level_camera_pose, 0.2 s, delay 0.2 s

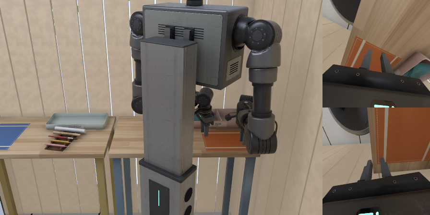R 401 739 1282, 2 100 7, -19 -6 98, 23. L 220 729 1356, 6 99 13, -31 -11 95, 26. Base. Camera 1600, 0 40 92, 100 0 0
R600685570502600507481494598023 L555682589506599513469489595026 B500500500

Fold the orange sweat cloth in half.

R603689574502600502499498600023 L563689573505600502499498600023
